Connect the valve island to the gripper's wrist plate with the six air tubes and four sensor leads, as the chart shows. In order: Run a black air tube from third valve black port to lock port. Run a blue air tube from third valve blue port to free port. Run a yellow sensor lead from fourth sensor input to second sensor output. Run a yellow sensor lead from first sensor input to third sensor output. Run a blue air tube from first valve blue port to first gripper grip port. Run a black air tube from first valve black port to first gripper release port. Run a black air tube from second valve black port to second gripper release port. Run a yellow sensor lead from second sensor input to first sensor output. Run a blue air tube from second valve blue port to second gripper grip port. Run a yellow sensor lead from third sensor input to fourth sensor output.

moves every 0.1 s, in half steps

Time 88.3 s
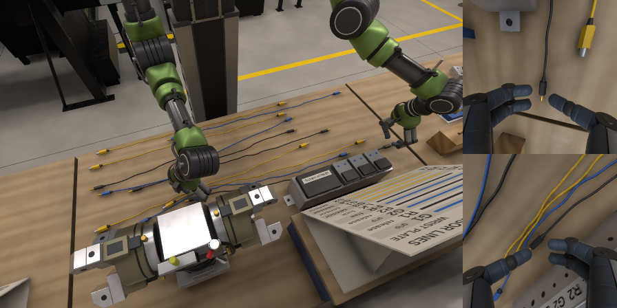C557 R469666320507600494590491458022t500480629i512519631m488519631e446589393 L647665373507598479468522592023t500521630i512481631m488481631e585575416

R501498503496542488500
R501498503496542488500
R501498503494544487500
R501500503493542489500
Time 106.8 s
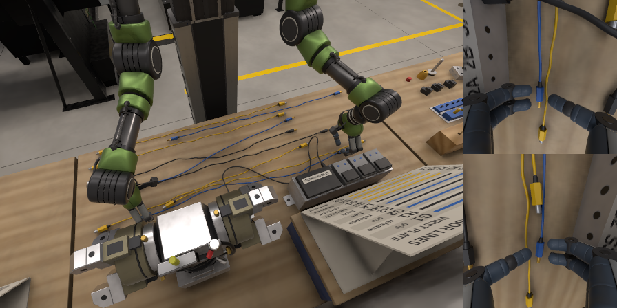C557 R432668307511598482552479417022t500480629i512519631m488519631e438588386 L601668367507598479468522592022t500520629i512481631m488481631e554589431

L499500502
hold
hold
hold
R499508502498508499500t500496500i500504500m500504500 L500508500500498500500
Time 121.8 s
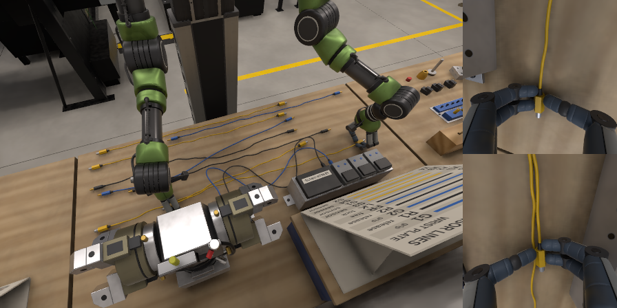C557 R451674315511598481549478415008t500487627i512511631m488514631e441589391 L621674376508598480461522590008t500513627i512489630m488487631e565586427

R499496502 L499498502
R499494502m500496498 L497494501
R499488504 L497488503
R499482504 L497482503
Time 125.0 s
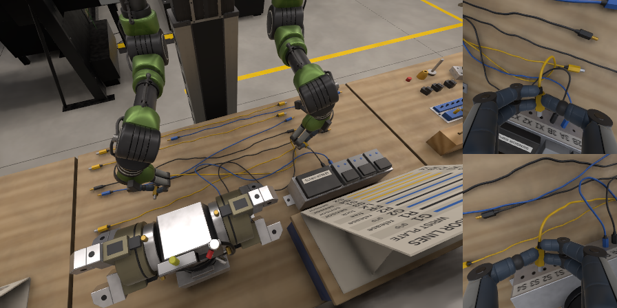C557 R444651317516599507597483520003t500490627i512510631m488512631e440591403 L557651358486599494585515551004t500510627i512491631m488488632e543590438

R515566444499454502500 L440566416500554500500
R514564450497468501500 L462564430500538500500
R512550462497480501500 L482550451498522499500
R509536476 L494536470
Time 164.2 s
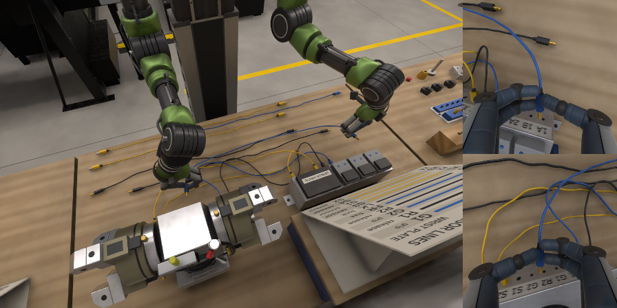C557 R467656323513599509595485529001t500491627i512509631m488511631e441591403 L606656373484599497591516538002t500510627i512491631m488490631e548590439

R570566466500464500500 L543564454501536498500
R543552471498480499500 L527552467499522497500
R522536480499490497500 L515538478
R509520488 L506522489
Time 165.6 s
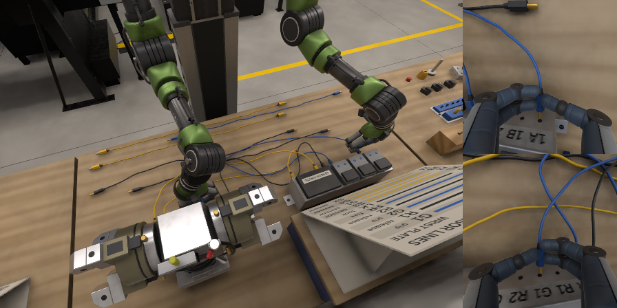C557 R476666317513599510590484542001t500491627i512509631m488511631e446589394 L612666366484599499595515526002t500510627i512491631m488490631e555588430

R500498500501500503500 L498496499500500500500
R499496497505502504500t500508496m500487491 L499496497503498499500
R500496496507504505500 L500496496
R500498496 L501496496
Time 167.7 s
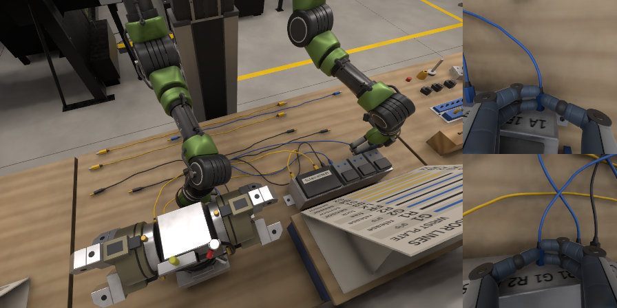C557 R477665311510599514591485539001t500491627i512509631m488511631e451587384 L614665360484599501595515527002t500510628i512491631m488490631e559586423

R504496489 L504496489
R501496498 L501496498
R499498502 L499496502
R499498504t500511493i500490494m500489494 L496496505t500489492i500510494m500511493
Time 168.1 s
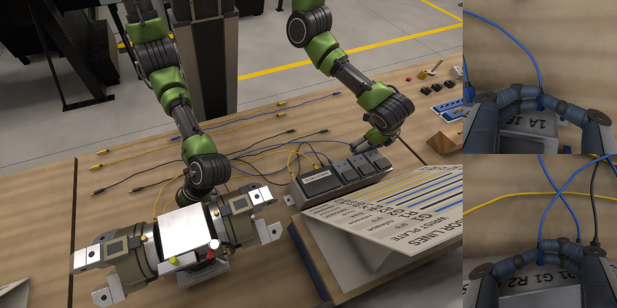C557 R477665311510599513591485539001t500491627i512509631m488511631e450587386 L614665360484599501595515527002t500510628i512491630m488490631e558586424

Rt500504498i500496498m500496498 L497496503t500496498i500504498m500504498
Rt500499500i500501500m500501500 L497496501t500501500i500499500m500499500
Rt500498500i500502500m500502500 Lt500502500i500498500m500498500
R500496500t500496500i500504500m500504500 L497496501t500504500i500496500m500496500
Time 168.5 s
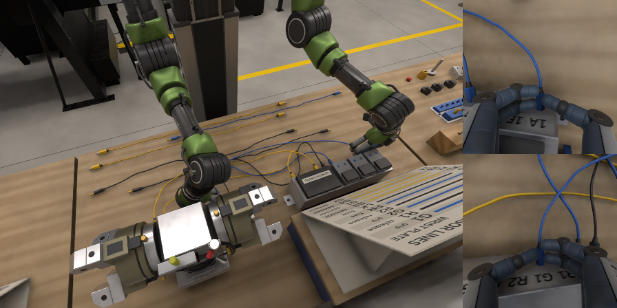C557 R478665311510599513591485539004t500490627i512510631m488512632e450588386 L614665360484599501595515527005t500512628i512490631m488489632e558587425

R497488501t500495500i500505500m500504500 L497488503t500504500i500495500m500495500
R496478505500502500500t500495501i500505500 L497478508500498500500t500504501i500495500
R482472513498510499500t500493501i500507499m500505499 L493470514500490500500t500506501i500493500m500494499
R470468519498520499500 L487468523498480499500t500505501
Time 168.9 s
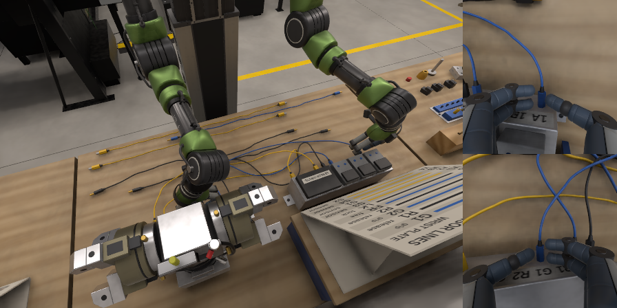C557 R476662312511599512592485536016t500483628i512517631m488517631e449588388 L613662362484599500594515530017t500517629i512484631m488483631e557587426

R455470524499532497500t500496501 L480470531497468501500t500504501
R446472525499540497500 L476472536497458501500
R435478527499550497500t500499501 L472476541499450502500
R428482527499556497500 L469480542499444502500
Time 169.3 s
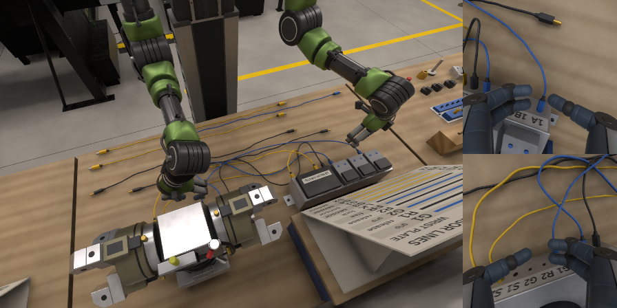C557 R466657316515599508598484512021t500480629i512519630m488519631e445589394 L609657368485599494583516553022t500520629i512481631m488481631e554589431

R426486528499558497500 L469486542499440502500
R426490528499558497500 L469492542497440501500
R426494526498560499500 L469496542497440501500
R426498526498560499500 L469498542497440501500
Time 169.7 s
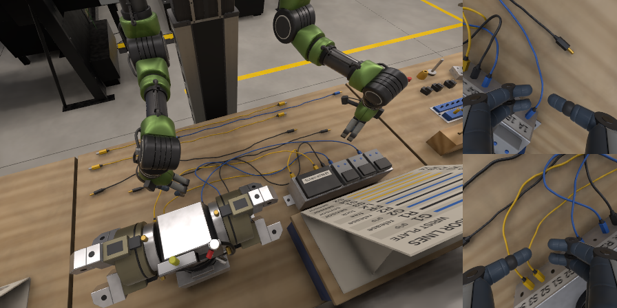C557 R453656321518598500596482476022t500480630i512519630m488519631e441590400 L604656375488598487559517579022t500520629i512481631m488481631e550590437

R426502526498560499500 L470502540497440501500
R425506523496558499500 L468506539497440501500
R427508524496558499500 L468510539497440501500
R427512524497560501500 L468512539498440499500
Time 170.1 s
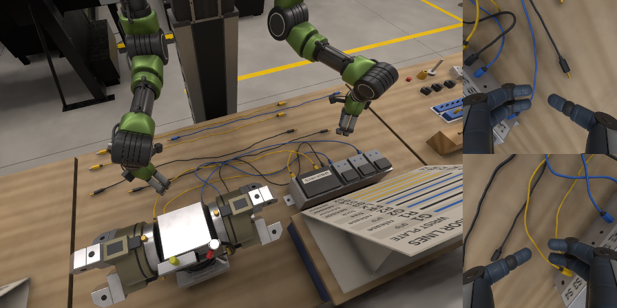C557 R441657324518598491581480444022t500480630i512519630m488519631e439591405 L598657381494598482526519595022t500520629i512481631m488481631e546591443

R427516524497560501500 L468516539498440499500
R427522524497560501500 L470520540498440499500
R427528524497560501500 L470526540496440499500
R430532523497558501500 L471532538496442499500
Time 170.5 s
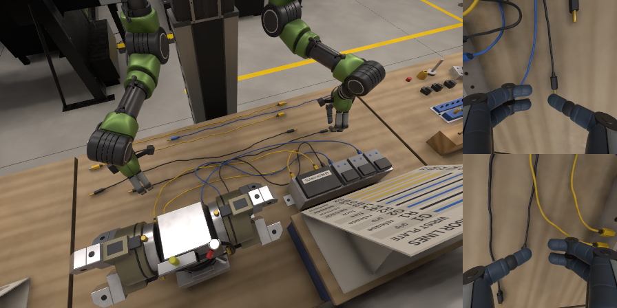C557 R428661328513598484555480419022t500480630i512519630m488519631e439591408 L593661388502598480490521597022t500520629i512481631m488481631e541591449

R441534521497548503500 L476534531498450499500
R456532516497536501500 L480532525498462499500
R472524511497522501500 L488524515500476500500
R485514507499514502500 L492516510500486500500
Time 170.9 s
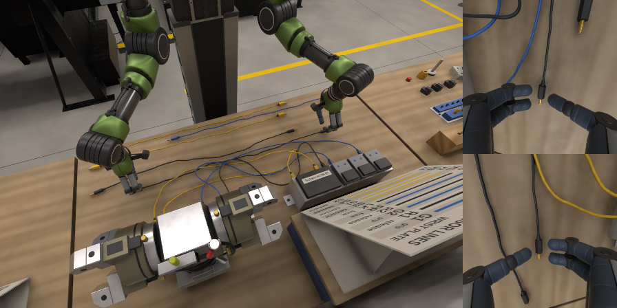C557 R420666330509598480537478410022t500480630i512519630m488519631e438591408 L590666392507598480469521593022t500520629i512481631m488481631e538591452

R492506504 L496508505
hold
R499500502500500500500
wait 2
R499498502
R500500500 L502500501
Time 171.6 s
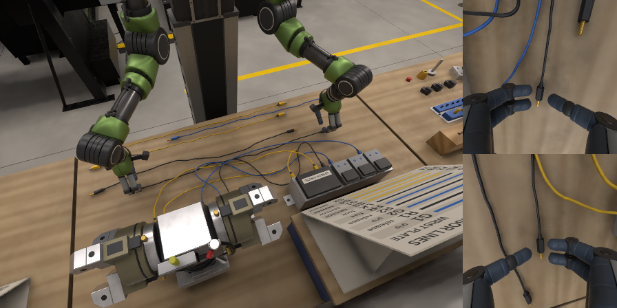C557 R419667331508598480535479409022t500480630i512519630m488519631e438591408 L590667392507598480467521592022t500520629i512481631m488481631e538591453

R503512499500502500500 L503514499500504500500
R504528495 L503528497500508500500
R507534494500504500500 L503534497500510500500
R505530493498504499500 L503530499500510500500
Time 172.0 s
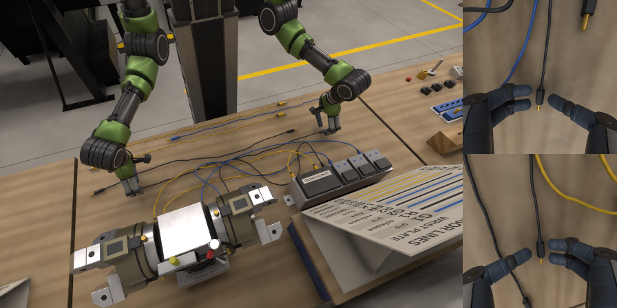C557 R420671330508598481534479408022t500480630i512519630m488519631e438591406 L590671391506598480471521593022t500520629i512481631m488481631e539591451

R504524495 L501524498
R503518499t500504500i500496501m500496500 L501518498t500496500i500504500m500504500
R502510501t500505500m500495500 Lt500495500i500505500m500505500
R502508501i500495500m500495500 L500508500i500505500m500505500
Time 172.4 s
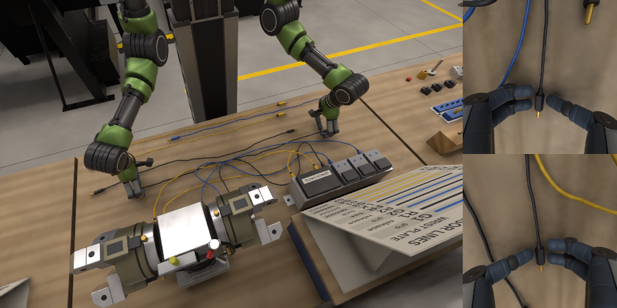C557 R420674329508598480533479408015t500484628i512517631m488517631e438591405 L591674391506598480473521594015t500516628i512484631m488483631e540591450

R501508498t500503502i500495500m500495500 L501508498t500497502i500505500m500505500
Rt500503502i500495500m500495500 Lt500497502i500505500m500505500
Rt500503502i500495500m500495500 Lt500497502i500505500m500505500
Rt500497502i500495500m500500499 Lt500503502i500505500m500500499
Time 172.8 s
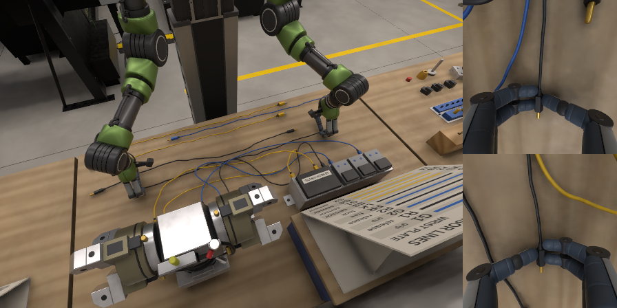C557 R420674329508598480533478408006t500489628i512512631m488513631e438591405 L591674391506598480473521594006t500511628i512489631m488487631e540591450

Rt500498501i500499499m500499499 Lt500499500i500502498m500503498
Rt500502500i500497498m500496498 Lt500498500i500503498m500504498
R500502500 L500504500
R500500500 L500500500t500498500
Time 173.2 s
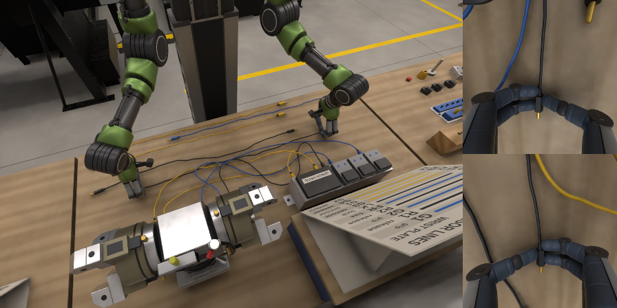C557 R420674329508598480533478408005t500489628i512511631m488512631e438591405 L591674391506598480473521594005t500511628i512490631m488488631e540591450

R502496501t500502500 L500496500
R502492501 L500492500
R501488503 L497488501
R499482504 L497482503
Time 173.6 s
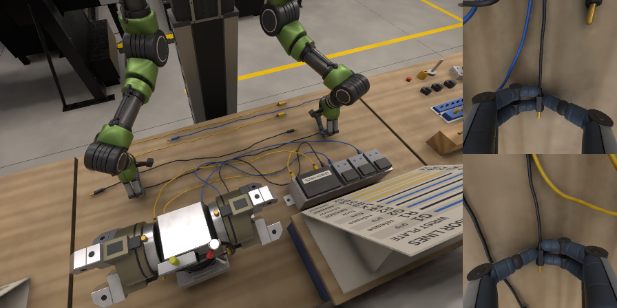C557 R421673329508598480533478408005t500489629i512510630m488511631e438591405 L591673391506598480473521594005t500512629i512490630m488489631e540591450

R500480506 L496480505
R500480506t500503499i500497499m500496499 L498480506t500497499
R500484504t500504498m500496498 L499484504i500503498m500504498
R499488502i500497498 L499490502t500496498
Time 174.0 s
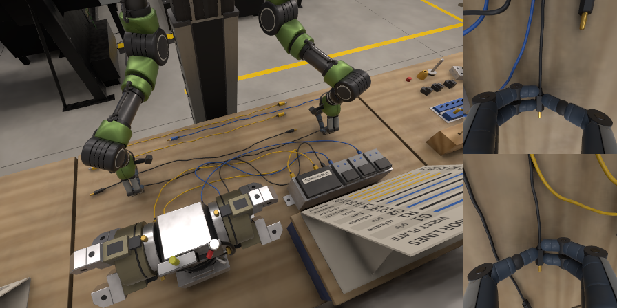C557 R421670330508598480533478408004t500489629i512510631m488511631e438591407 L590670391506598480473521594004t500511628i512490630m488489631e539591451

Rt500505497i500496497m500495497 L499494502t500496498i500504498m500505498
Rm500494497 L499498502t500495498
Rt500505497i500495497 Lt500495497m500505497
Rt500506497 Lt500494497i500505497m500506496
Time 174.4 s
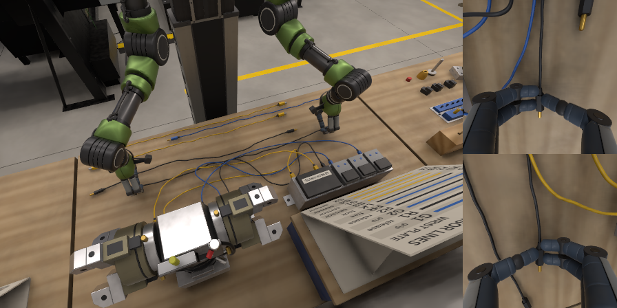C557 R421669329508598480533478408003t500490628i512510630m488511631e438591407 L590669391506598480473521594003t500510628i512490631m488489631e539591451

Ri500494497m500493496
R501498503 L499496502t500494497i500507497m500507496
R510486502500494500500 L503484499500508500500
R519470501500484500500t500507496i500493496m500492495 L504470495502516501500t500493496i500507496m500508495
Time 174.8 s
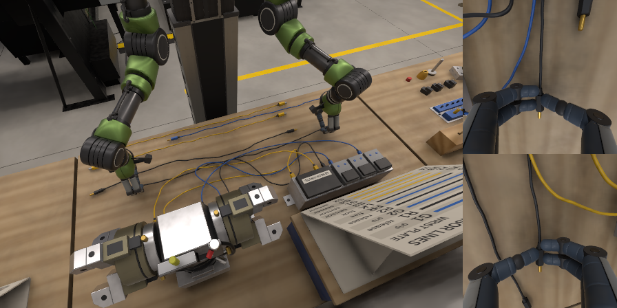C557 R421669329508598480534478408002t500490628i512509631m488511631e438591407 L590668391506598480474521594003t500510628i512491631m488489631e539591452

R533452504500472500500 L507454492502526501500
R543442505502462501500t500508496i500492495m500491494 L508442490503536499500i500508495m500509495
R555436508500452500500 L510434489503548497500
R566434507500444500500 L510434489504556495500t500492496i500509494m500510494
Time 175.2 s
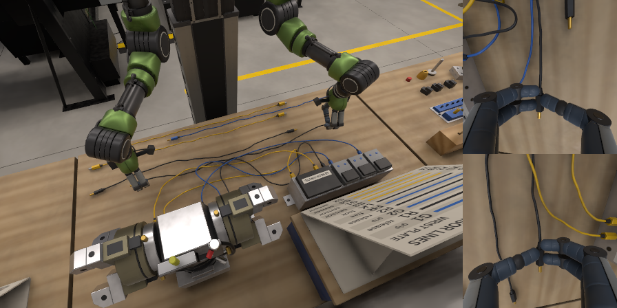C557 R428659330511598482552479417002t500491627i512509631m488511631e439591411 L592659389502598480494520598002t500509627i512491631m488489631e539591451

R569440509498438499500t500508495i500491494m500489493 L511440487506560496500
R572448507499436502500 L513448483507560498500
R573458506500436500500 L514456480511560500500t500491495i500510493m500511493
R576466503502436501500t500509495i500490494m500488493 L515466478515558501500
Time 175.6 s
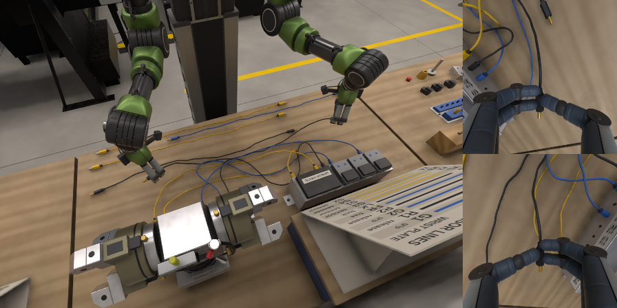C557 R441650331516598487580479443002t500491627i512509630m488511631e438591414 L594650386497599485530516594002t500509627i512491631m488489631e541591449

R577476501502436501500 L513476475513558499500
R578484497502436501500 L513484475510560497500
R579494495501436498500 L514494473508560495500
R579502493501436498500 L516502470507560494500
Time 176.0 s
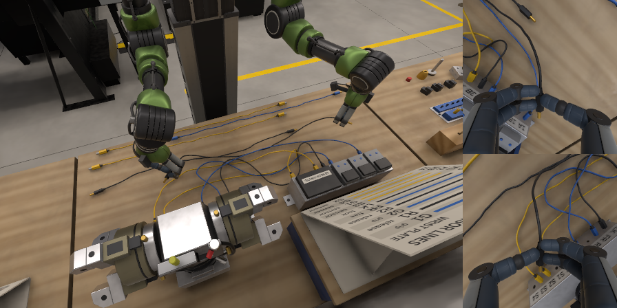C557 R455647330519598496596480478002t500491627i512509631m488511631e438591412 L596647382494600494562509578002t500509627i512491631m488489631e544591445

R581514489500436500500 L518514464507560494500
R583526484500436500500 L519526460505560493500
R587544473500436500500 L523544451503562493500
R587560466498440499500 L525560445503560493500
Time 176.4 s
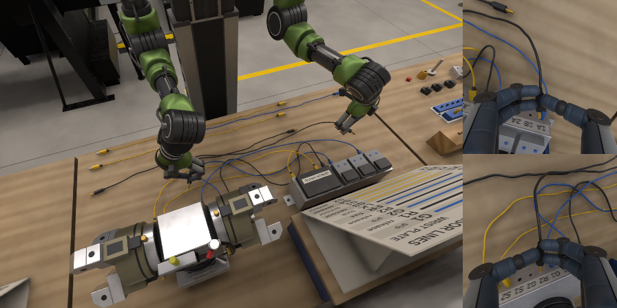C557 R470651328519598504597481516002t500491627i512509631m488511631e440591407 L600651375496600500587503550002t500509627i512491631m488489631e545591442

R574568461498450499500 L522568446503548493500
R556564465499464497500t500509496i500489493m500488492 L520566452500534494500i500511492m500512492
R534550472499480497500 L513552464499520497500
R520536482499490497500 L509536476
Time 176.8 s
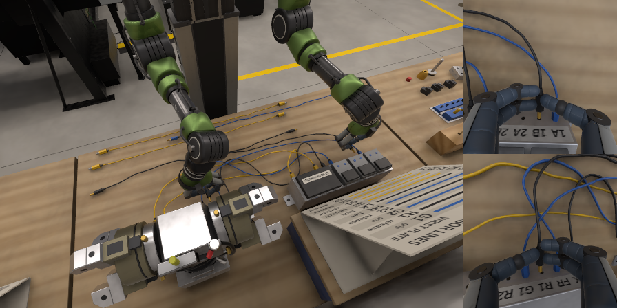C557 R481662321517598509590481540002t500491628i512509631m488511631e445590398 L604662366499600502596500527002t500509627i512491631m488489631e548590435

R509522488498496499500 L503520486498504499500
L500510494
R501504496 L501504498
R501500498 L501500496
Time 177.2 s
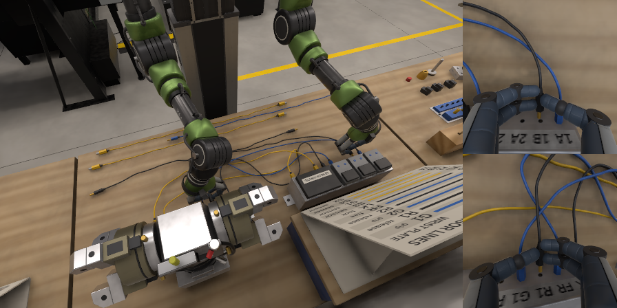C557 R482665320517598509589481542002t500491628i512509631m488511631e446590396 L605665364500600502597500526002t500509627i512491631m488489631e549590433

R501500496
L501498498
hold
Rt500508496m500487491
